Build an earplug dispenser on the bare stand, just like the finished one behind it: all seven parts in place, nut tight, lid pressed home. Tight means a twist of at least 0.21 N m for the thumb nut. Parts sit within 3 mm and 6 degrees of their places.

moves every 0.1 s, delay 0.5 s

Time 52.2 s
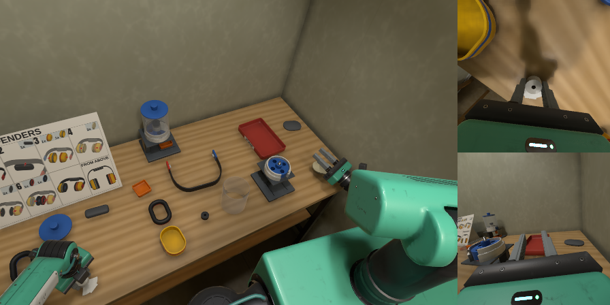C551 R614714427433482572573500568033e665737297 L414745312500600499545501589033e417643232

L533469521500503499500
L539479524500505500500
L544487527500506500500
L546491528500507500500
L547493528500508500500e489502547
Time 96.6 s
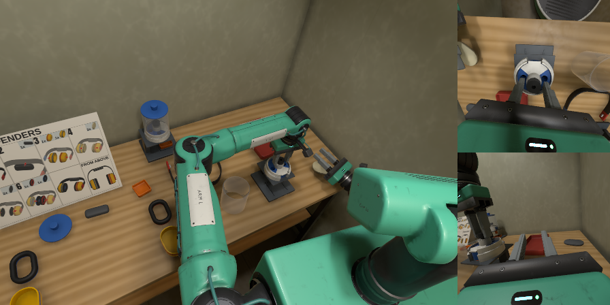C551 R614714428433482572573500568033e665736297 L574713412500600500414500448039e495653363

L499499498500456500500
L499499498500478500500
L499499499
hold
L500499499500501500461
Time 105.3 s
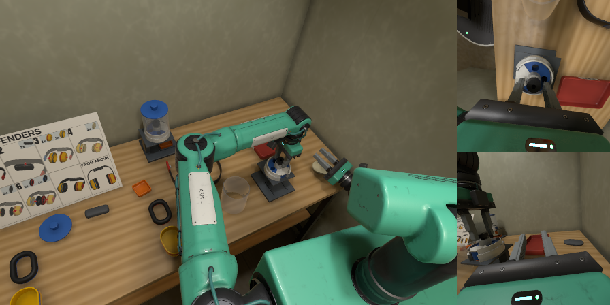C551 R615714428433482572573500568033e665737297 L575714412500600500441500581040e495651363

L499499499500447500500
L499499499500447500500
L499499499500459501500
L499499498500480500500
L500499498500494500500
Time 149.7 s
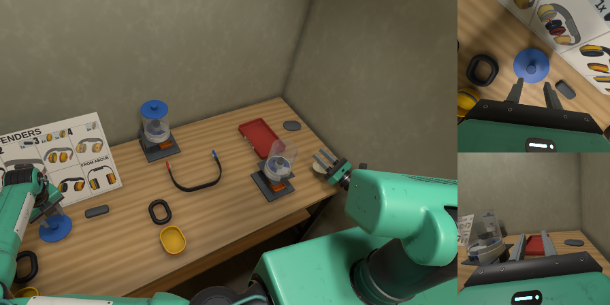C551 R614714427433482572573500568033e666736297 L381734355501600499558500582044e412652272

hold
hold
hold
hold
hold
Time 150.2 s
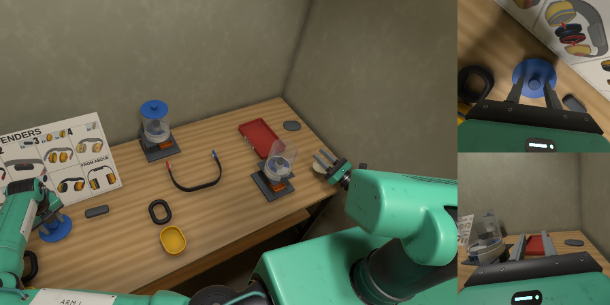C551 R614714427433482572573500568033e666736297 L379745355500600499558500582044e412655275

L502498500
hold
L502498500
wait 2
L500500500
L500501500
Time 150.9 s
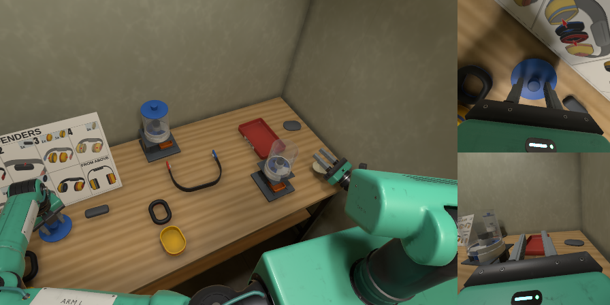C551 R614714427433482572573500568033e666736297 L380746355500600500558500582044e412655275

L500502500
hold
hold
L501499499
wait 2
L501499500501499500460
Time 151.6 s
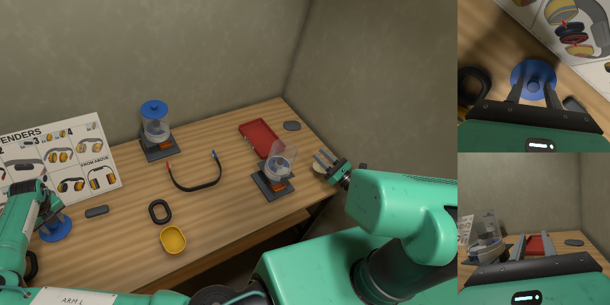C551 R614714427433482572573500568033e666736297 L379747356500600500558500582044e413656276

L501499500501499500460
L501498499500500500460
L501498499500501500475
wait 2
L501493499
L502486499
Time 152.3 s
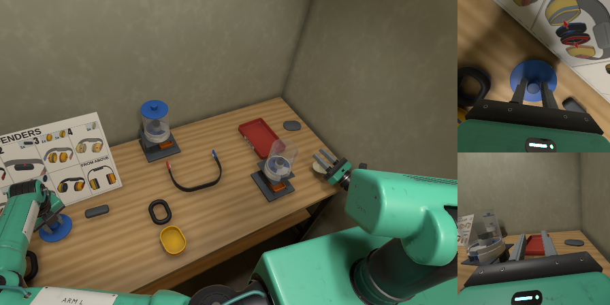C551 R614713427433482572573500568033e666736297 L379747356500600500557500582024e413656276

L505476500
L510468500
L520463502
L530462503
L539462504499500500500e499487490
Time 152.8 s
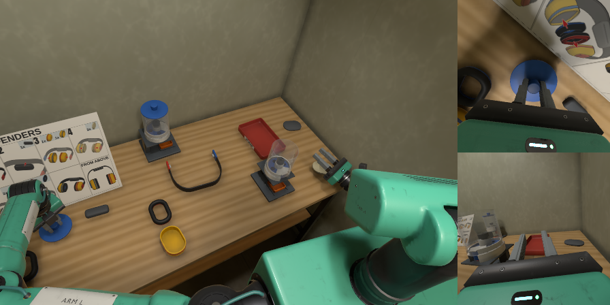C551 R614714427433482572573500568033e666736297 L379745356500600500558500582024e412655275

L543463504e499487492
L545465506
L546469507
L548475510500502499500
L551482513500504500500
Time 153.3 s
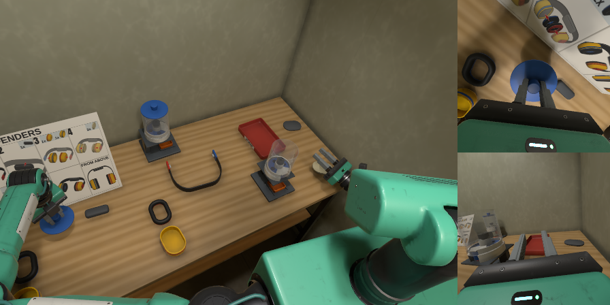C551 R614714427433482572573500568033e666736297 L389728357500600500557500582024e411649268

L552486515500505500500
L552487516500505500500
L552487516500505499500e502497527
L552487516500505499500
L552488516500505500500
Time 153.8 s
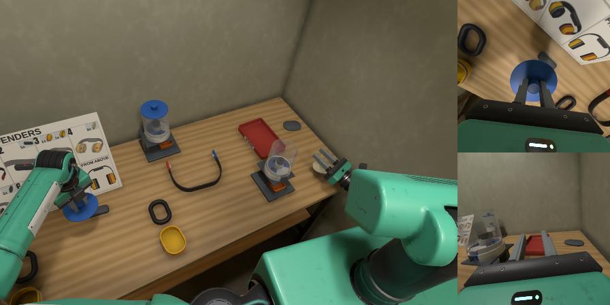C551 R614713427433482572573500568033e666736297 L413713361500600500559500581024e411646269

L553488516500504500500
L553487516500504500500
L553487516500505500500e510495540
L553488516500505500500
L553488516500505499500
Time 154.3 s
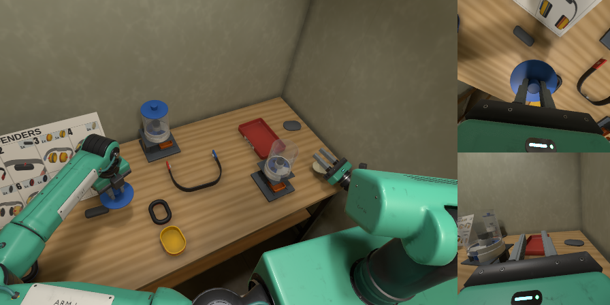C551 R614714427433482572573500568033e666736297 L441706369500600500566500575024e413645282

L553488516500505499500
L553488516500505500500
L553488516500505500500
L553487516500505500500e525494542
Re499500502 L552487515501505500500e527492541
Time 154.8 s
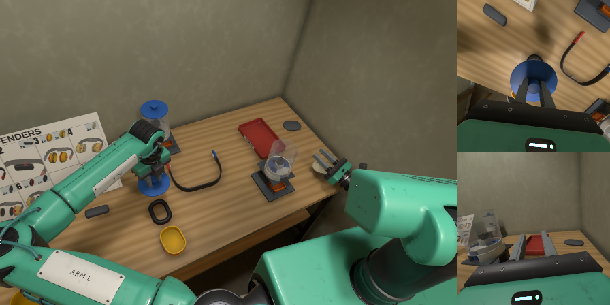C551 R614714427433482572573500568033e666736297 L469700378499600500572501569024e418644303

L551488515501505500500e529493539
L551488516500505499500
L552489516500505499500
L552488515501504500500
L552488515501504500500
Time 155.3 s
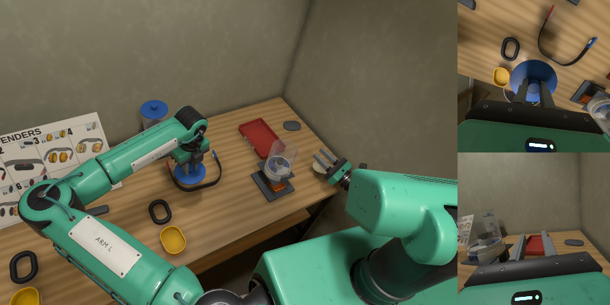C551 R614714428433482572573500568033e666736297 L497694386499600499578501562024e431641325

L551490516500505500500
L551493516500504500500
L551495517501503499500
L551496518501503499500
L551497519501503500500
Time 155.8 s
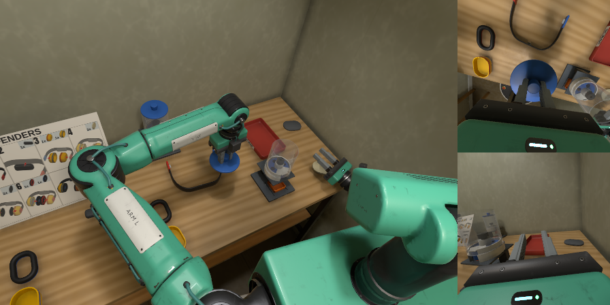C551 R614714428433482572573500568033e666736297 L525688395499600500583501555024e451638345

L550498519501503500500
L546500517501503500500
L540502515
L528505510501502499500
L516508506
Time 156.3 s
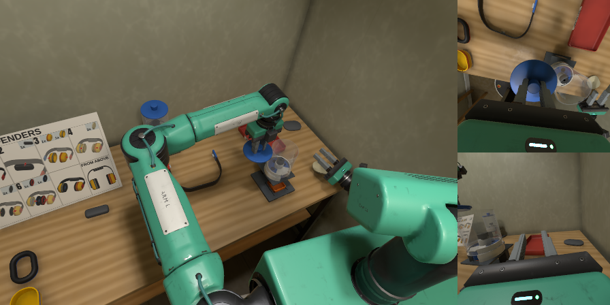C551 R614714428433482572573500568033e666736297 L553686404500600499587501549024e476637358

L505508502
L500506500500500500500
hold
hold
hold
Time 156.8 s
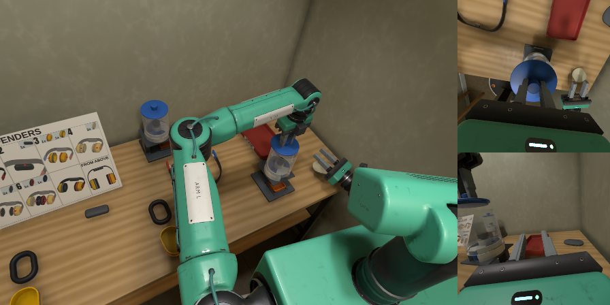C551 R615714428433482572573500568033e666736297 L574688412500600500589500546024e495637364

hold
L499499498
L497499497
hold
hold
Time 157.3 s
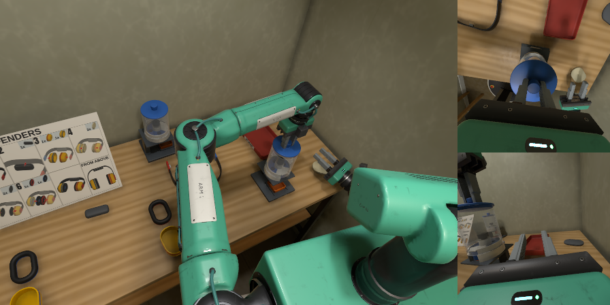C551 R615714428433482572573500568033e666736297 L575690413500600500589500545024e496638364

hold
L500500498
hold
L500501497
L500501497
L500502498
L499502499
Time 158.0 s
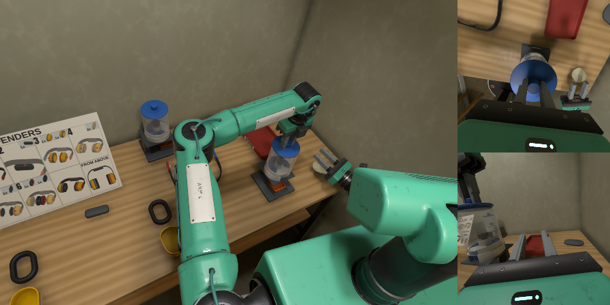C551 R615714428433482572573500568033e666736297 L574690412500600500589500545024e495638364

L499502499
L499501498
hold
hold
hold
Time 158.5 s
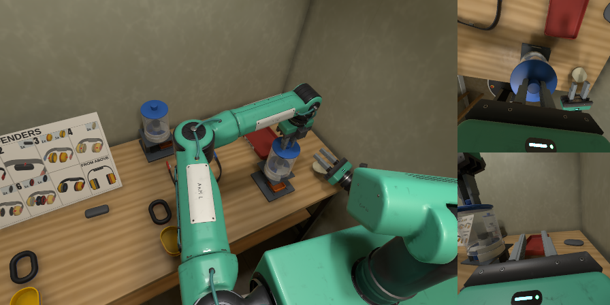C551 R615714428433482572573500568033e666736297 L575691412500600500589500545024e495639364

L499500499
hold
L499501498
L500501498
L500502498
L500503499
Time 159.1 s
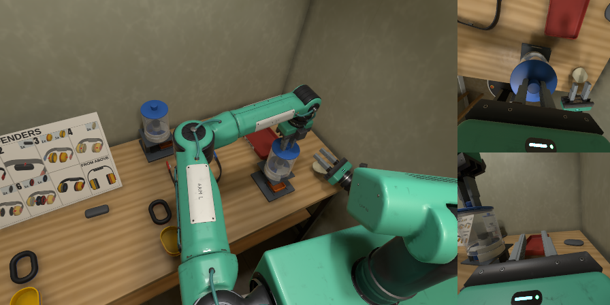C551 R615714428433482572573500568033e666736297 L575692412500600500589500545024e495640364

L499504499
L499505499
L499506499
hold
L499507499
hold
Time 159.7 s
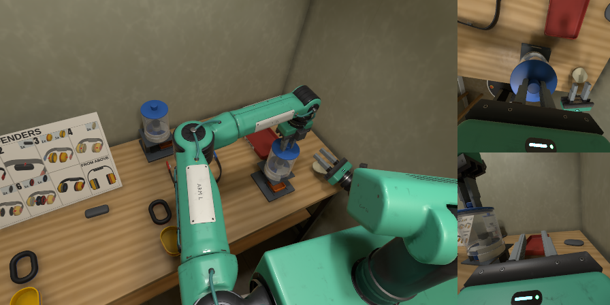C551 R614714427433482572573500568033e666736297 L575693412500600500589500545024e495640364

hold
L500507498
L499508498
L499509498
L499511498
L499512498
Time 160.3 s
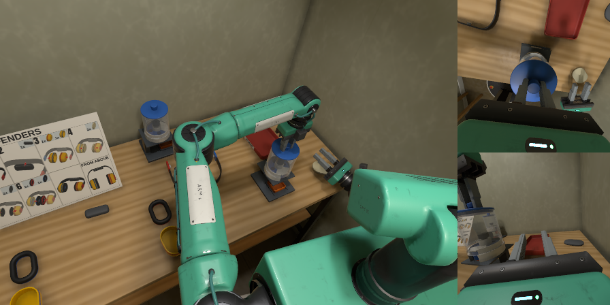C551 R615714427433482572573500568033e666736297 L575693412500600500589500545024e495640364

hold
L499513498
hold
L499514498
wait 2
L499512498
L499510498
L499507498
L499505498
L499503498
L500501498
L500500498
L500499498
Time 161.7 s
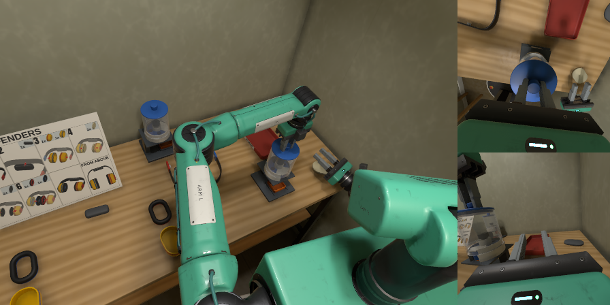C551 R615714427433482572573500568033e666736297 L575693412500600501589500545024e495640364

hold
hold
L499499498
hold
hold
